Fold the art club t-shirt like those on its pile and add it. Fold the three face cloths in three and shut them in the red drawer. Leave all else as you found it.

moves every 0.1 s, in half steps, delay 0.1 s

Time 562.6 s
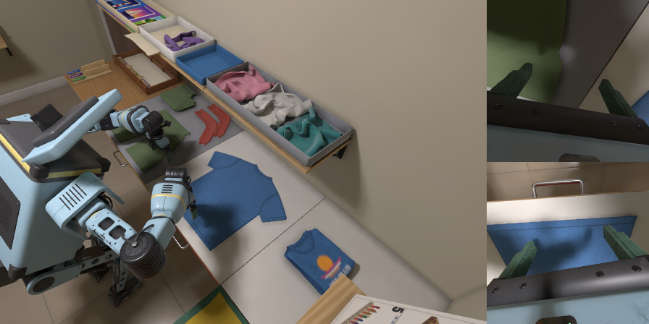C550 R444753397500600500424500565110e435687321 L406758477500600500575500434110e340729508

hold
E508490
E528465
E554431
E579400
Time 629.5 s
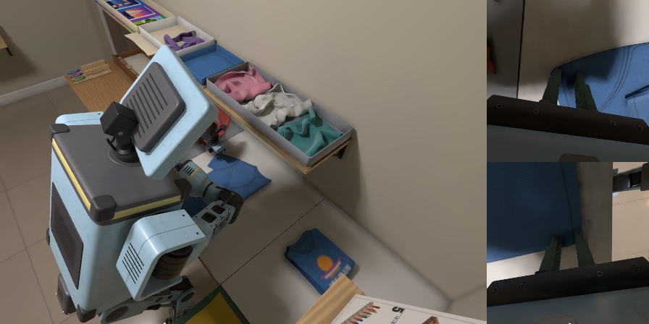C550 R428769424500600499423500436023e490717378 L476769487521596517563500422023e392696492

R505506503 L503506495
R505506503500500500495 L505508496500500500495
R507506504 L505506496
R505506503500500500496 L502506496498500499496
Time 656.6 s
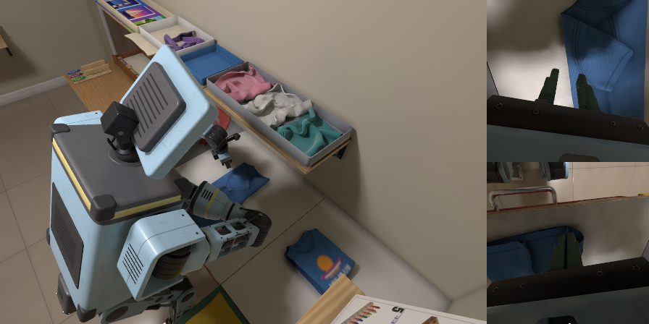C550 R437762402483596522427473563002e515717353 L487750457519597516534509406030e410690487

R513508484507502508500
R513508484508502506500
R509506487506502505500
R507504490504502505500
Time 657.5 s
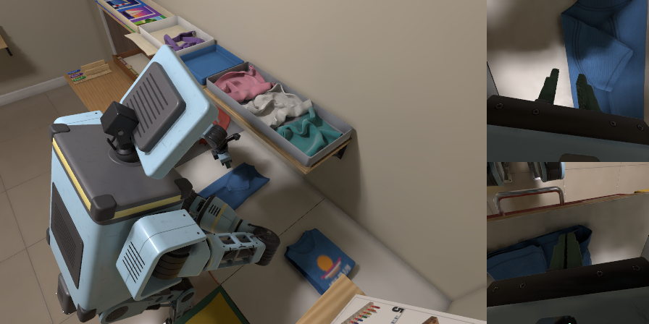C550 R440764398477593529431463562002e519719343 L487750457519597516534509406030e410690487

R516510481
R512506481
R506500488502500501514
R502494492500500500508e508492497
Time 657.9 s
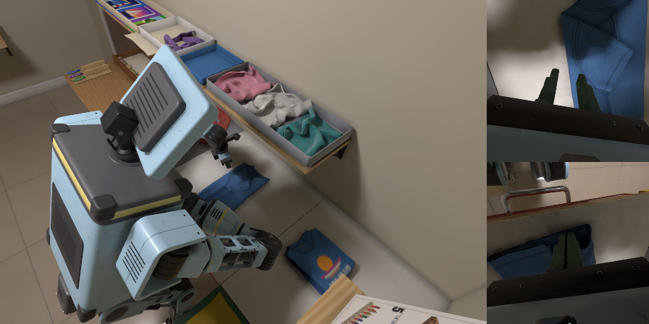C550 R442766394476593529431463562002e521719338 L487750457519597516534509406030e410690487

R500488491500500500513
R503482490
R507476486498500499511
R513468484496496495500
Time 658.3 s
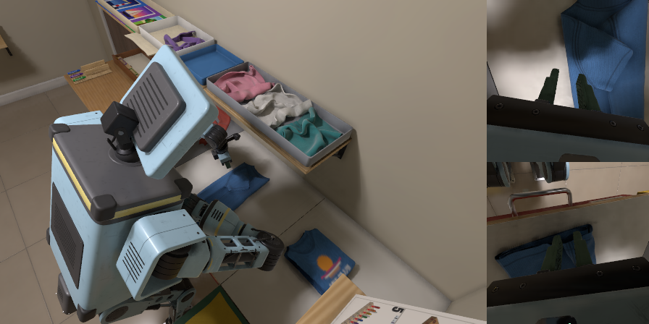C550 R443763393476593529431463562020e522718337 L487750457519597516534509406030e410691487

R520462483493492492504
R530458482490488488500
R537460481489486486500
R526476489494490490500
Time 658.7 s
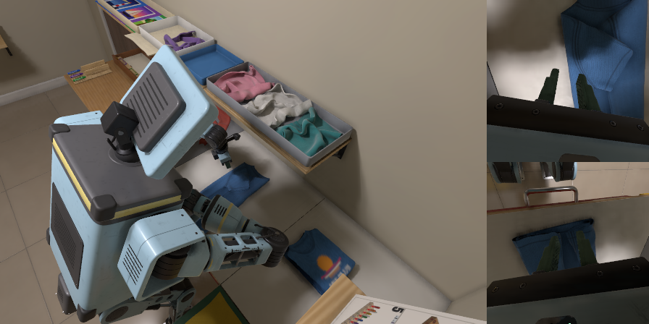C550 R447755389480595524426470560028e525711339 L487750457519597516534509406030e410690487

R509492496497496496500
hold
hold
R510500503501496498500 L500500500500502500505
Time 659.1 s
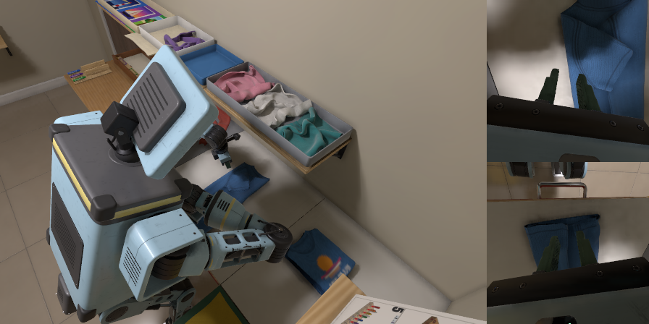C550 R450752387483597520422475557028e527708340 L487750457519597516534509406030e410691487

R519498507502492496504e513480493 L499500502500506500500
R527496509504488497500 L499502502498508499500
R532496512505484496500 L500502504498510499497
R542496515505482494500 L499500506497514501500
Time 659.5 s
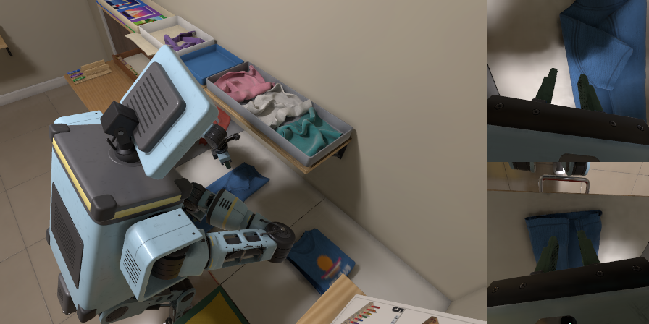C550 R454752388484597521418475552032e529704338 L487750457520597515530509405035e409690488

R549496519506478492500 L499498506497516501500
R552496522506476492500 L502500505498516499500
R555496524506476492500 L503500508498516499500
R555498524506476492500 L504500509497518501500
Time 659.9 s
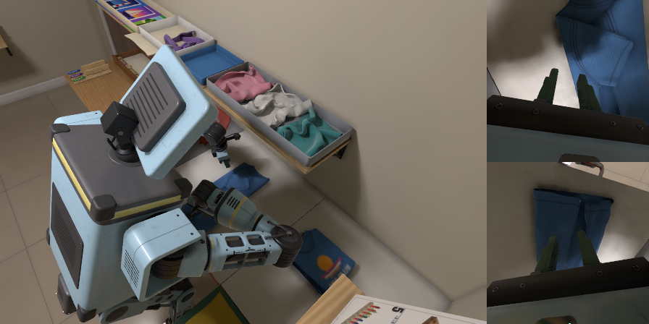C550 R464751392486596522410478537032e533698333 L487750459522597511519507402032e407690489

R557498525506476492500e514470478 L504498509497518501500
R556498527506476492500e511472483 L504500509497518501500
R554500530506476492500e507478486 L507500508497518501500
R555502533506474492500e506482489 L509500509497516501500
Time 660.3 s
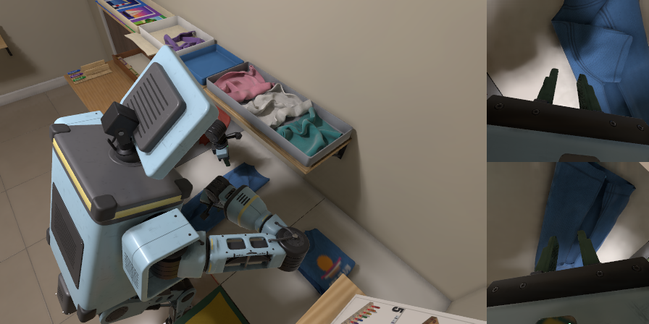C550 R477750399487596525403483517032e536691327 L488750461522597506504505400032e406690489

R555502533506474492500e505484491 L508500506497516501500
R553500537508476493500e505484496 L508502506498518499500
R551498540508476493500e502486501 L510498507496520498500
R549502541507474495500 L511502506497522496500
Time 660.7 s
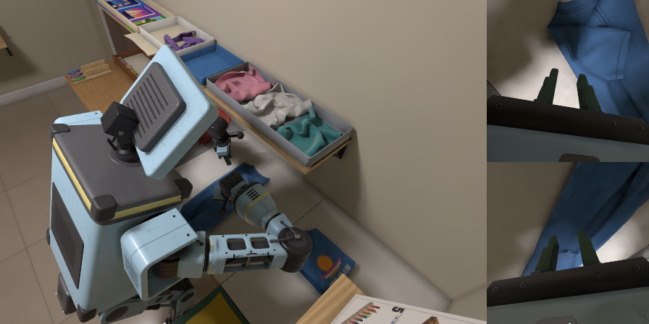C550 R489751407487595528401488498032e536688327 L490750462523597501491503400032e406689490

R551502545508474497500 L514502507497526494500
R552506543506474497500 L512506506497526494500
R552504543506474497500 L515506510495526493500
R551504545507474499500 L517508511495526493500
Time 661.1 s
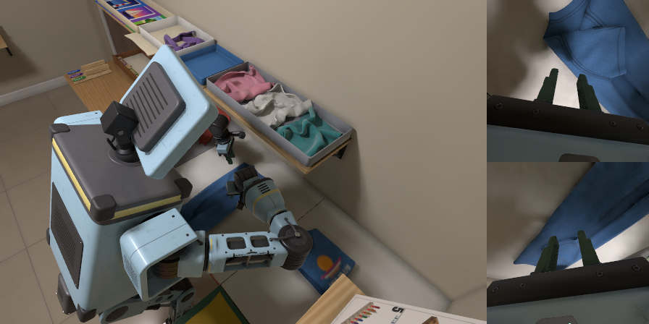C550 R499751415485594529403490480032e536688328 L492750464526596495475502403032e405690490

R553506546507474499500 L520508513497526494500
R555510546508474497500 L522508514497526494500e508502497
R552512547508474497500e492506532 L522510514495526493500e509502496
R553512550508474497500e490506542 L522510514495526493500
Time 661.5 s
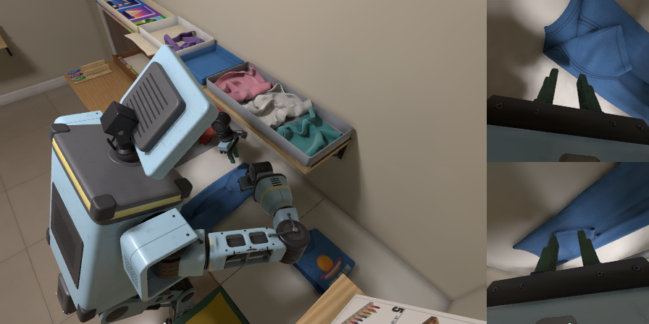C550 R510753425480593531408493461032e535689333 L496752466528595486456500410032e406691489

R554512553508474497500 L522510514497526494500
R551516549505474498500 L520514513497524494500
R550512546506476497500 L522512514497522492500
R545510544506480497500 L519512512497520494500
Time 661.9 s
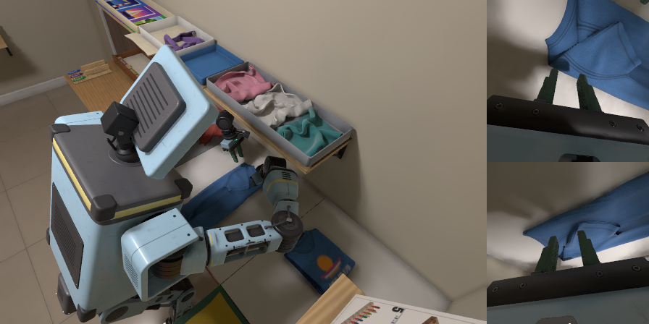C550 R522756436474592531418496443032e532692343 L501755469530593477440499420032e409694487

R537510537505484498500 L517510511497518496500
R530508529505486498500 L514508507497514496500
R524506519504490497500 L511506506499510497500
R512504511501494498500 L505504503499506497500
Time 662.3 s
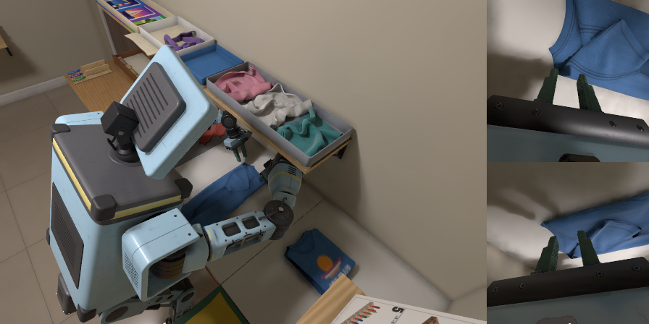C550 R530758444471591531426499433032e527694353 L505757472529591471430500429032e412696485

hold
hold
hold
R500510500 L502510496
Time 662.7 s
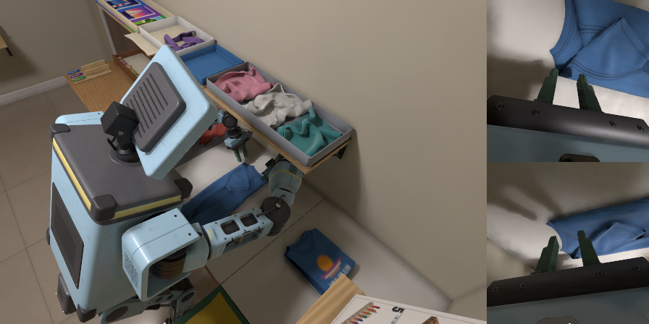C550 R531758445471591530428500430032e525694356 L506757472530591470428501431032e413697484

R499522502 L503522495
R496530503 L502530492
R495528504 L503528490
R495526504 L501528489
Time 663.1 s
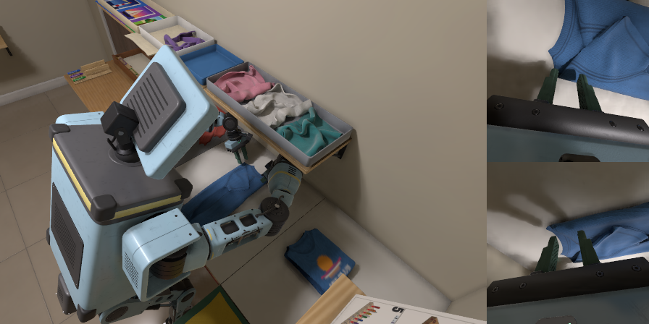C550 R531762445471591530428500431032e524696357 L506761471530591470428501431032e414698483

R496522503 L500526491502500501500
R497514501 L500516496
L499506497
R500500500
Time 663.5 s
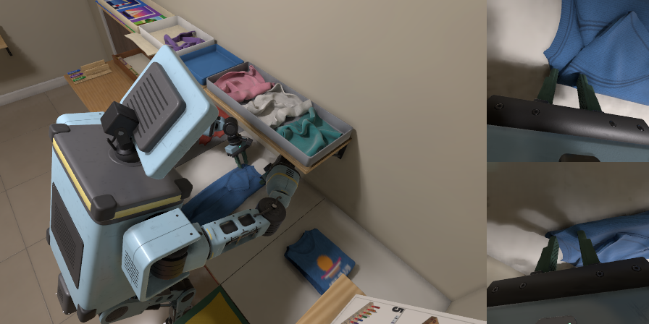C550 R530767446471591530428500431032e523699358 L506766469529591470428501431032e415701482

hold
R500502500
R500504500 L502504501
R497506501 L503506499
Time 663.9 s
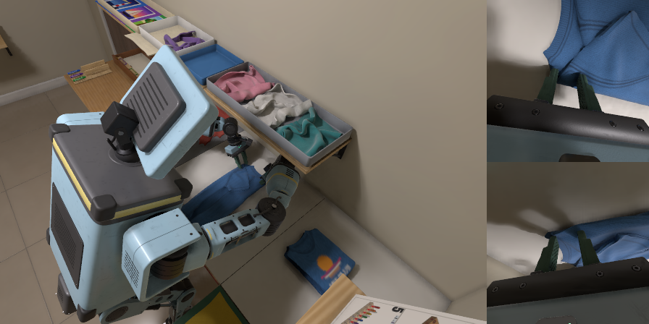C550 R530767446471591530428500431032e522699358 L506766469529591470428501431032e414701482

R496506503 L502506496
R498508504 L502506496
R499508502 L502508496
L504508497
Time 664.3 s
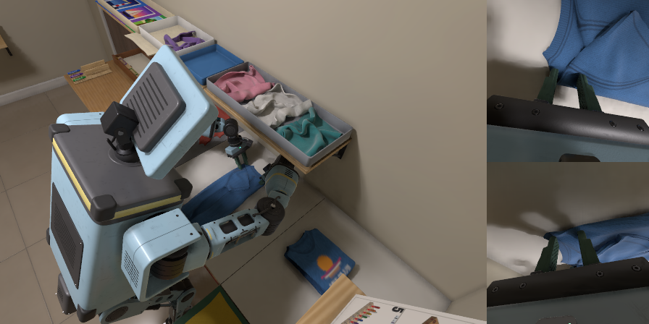C550 R530768446471591530428500431032e522700359 L507768469529591470428501431032e415702481

R500508500500502500500 L503508499
hold
R500508500500500500500
hold
hold
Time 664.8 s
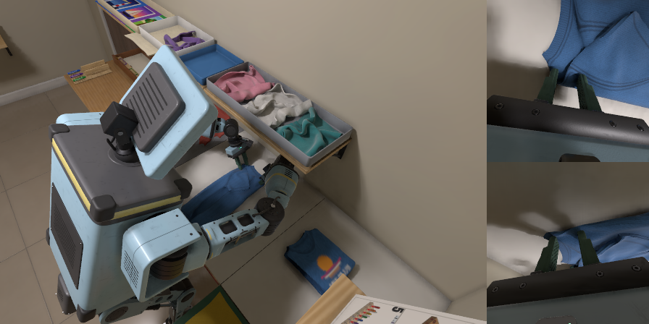C550 R530768446471591531428500431032e522700359 L507768468529591470428501431032e416702481

R498508499500500500495 L500508500500500500495
L499508497
R499508497500500500495 L498508499500500500495
R497508496 L496508498
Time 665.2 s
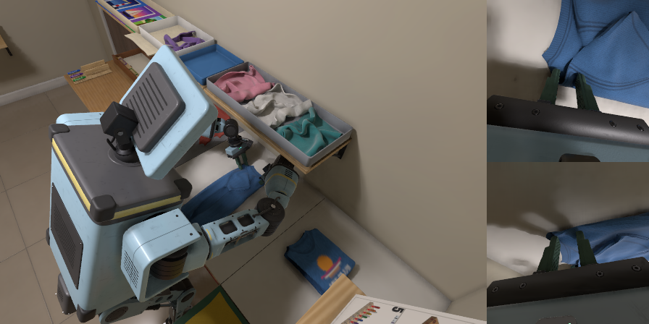C550 R529768446471591531428500431023e522700358 L507768468529591470428501431022e415702481

R497510496500500500495 L496508498502500501496
hold
R497510496498500499495 L498510499500500500495
R496510495 L497510496
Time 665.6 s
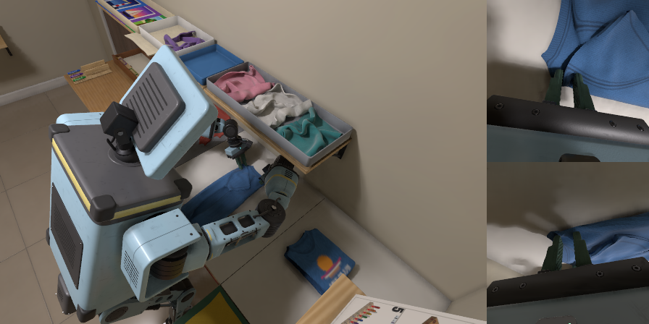C550 R529768446471590531428501431014e522700357 L506768468529591470428501431014e415702481

R497510496498500499495 L496508498500500500496
R497510496 L495508497
R497510496499500502497 L497510496501500503496
R496510495 L497510496
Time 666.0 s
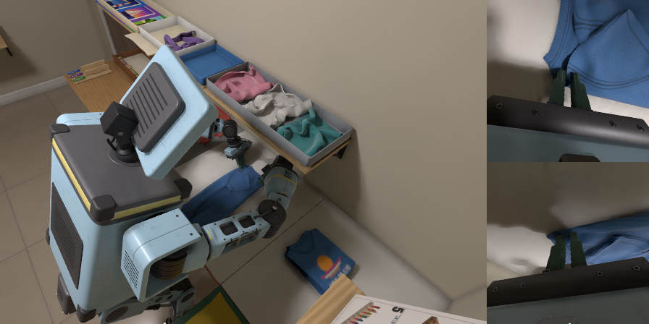C550 R528768446471591531428501431005e523700357 L506768467530591470428501431006e414702481

R497510494 L495510497
R497510494 L495510497
L495510497
L496510498499500502490
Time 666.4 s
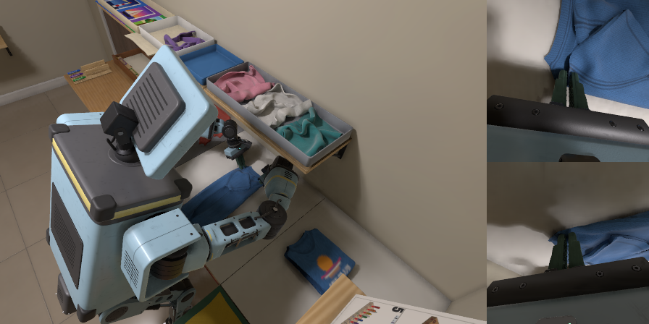C550 R528768445471590531428501431005e523700356 L505768467529591470428501431006e414702481

hold
hold
R499512497
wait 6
R494500495499500497500 L495498497503500499500
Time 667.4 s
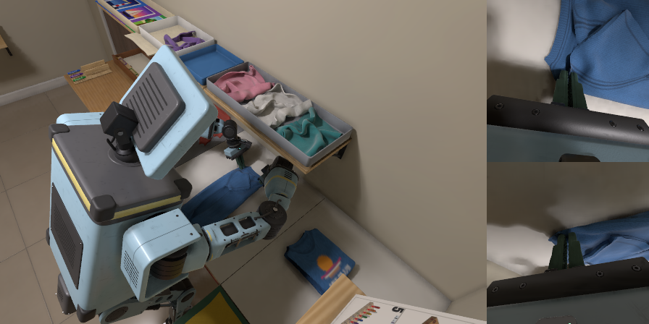C550 R528768445471590531428501431005e523700356 L505768466529591470428500431003e414702481

R491490491 L492488494504500497500
R488480492502500496495 L492478494502500496500
R490472493505500496500 L492472494502500496500
R490470493 L490472493502500496500
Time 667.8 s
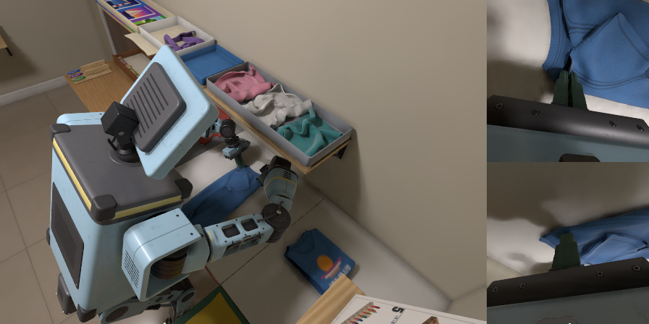C550 R526765444473591532428503431000e526699352 L504765465531591472428503431003e411701483

R493476492502500496500 L491476491504500497500
R504508502500500500500 L503506504499500502500
hold
L504512502
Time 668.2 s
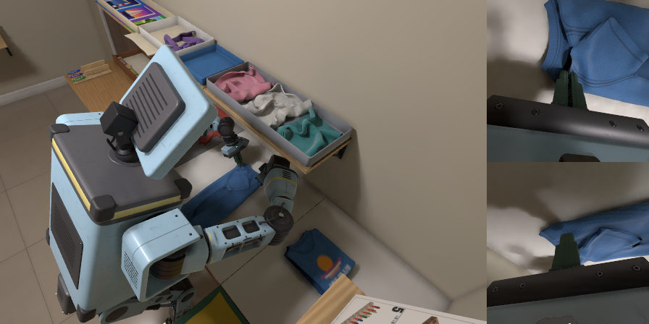C550 R526763443474591533428505431000e527698350 L503763465531591472428504431003e409700485

hold
hold
hold
hold
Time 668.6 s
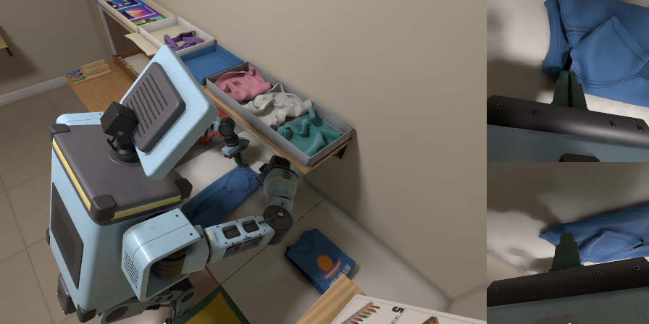C550 R526763443474591533428505431000e527698350 L503763465531591472428504431003e410700484

R500498504496500498514
R502494510493498496528
R502494514489498494500
R501496512488498494529
